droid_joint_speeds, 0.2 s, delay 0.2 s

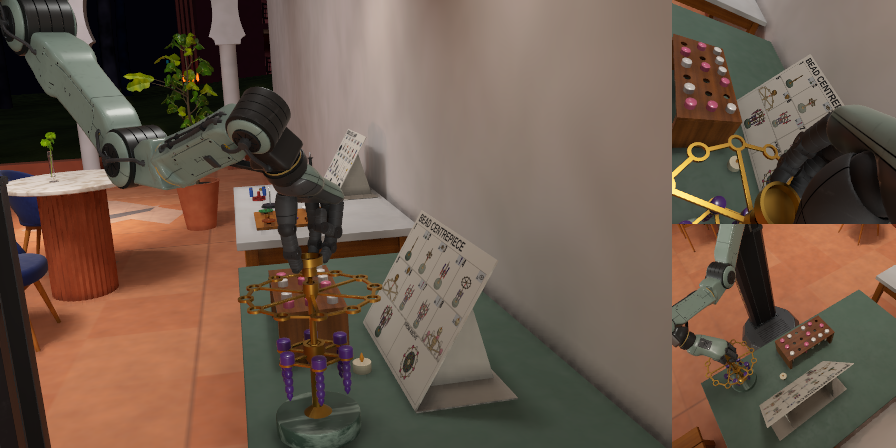R joints 55 48 60 41 -112 -87, 529 -435 305, 0 3 -100, 68 73 3, 38, tips 21 27 149, 30 84 150, 7 84 149, -13 52 67. Torso joints 730. Camera 400 -1418 594, 17 96 -23, 98 -19 -5

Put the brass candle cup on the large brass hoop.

[0.00, 0.01, -0.03, 0.01, 0.01, 0.00, 0.80, -0.011, 0.004, -0.006, 0.000, 0.000, 0.000, 0.005, 0.001, 0.001, 0.000, 0.000, 0.000, 0.000]
